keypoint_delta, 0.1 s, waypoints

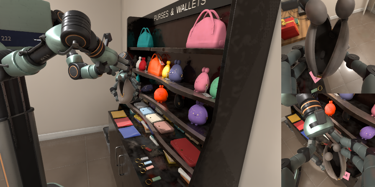R -76 93 604, 36 56 75, 93 -12 -36, 46, tips 0 -32 145, 12 31 147, -12 32 147. L -54 188 602, 9 52 -85, -99 15 -1, 47, tips 0 33 145, 12 -34 146, -12 -28 146. Camera 630, 0 28 96, 100 -1 0

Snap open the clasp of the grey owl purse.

R500500499504500499495501502t500500500i500499500m500498499 L500500500515498500486503500t500479495i500516497m500515496
